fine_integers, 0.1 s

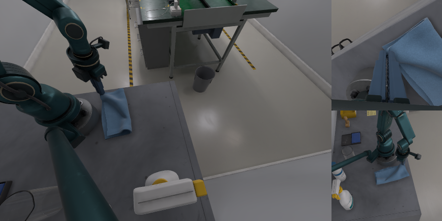R 131 0 42, -12 21 -97, 14 -96 -23, 2. Camera 53 -364 387, 39 27 -88, 57 -82 0
13113,40,4170,-29059,-2221,1557,225

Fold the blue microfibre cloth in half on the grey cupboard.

13042,92,4031,-29061,-1885,1520,440
